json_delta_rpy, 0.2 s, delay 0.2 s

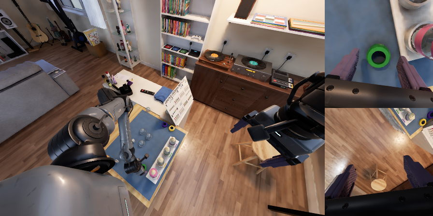R 461 47 1424, 0 0 -100, 0 100 0, 94. L 105 231 828, 17 2 -99, 12 -99 0, 76. Base. Camera 191 66 1737, 25 53 -81, 91 -42 0

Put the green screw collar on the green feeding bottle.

{"left": {"position": {"x": -0.4, "y": -1.0, "z": -4.4}}}
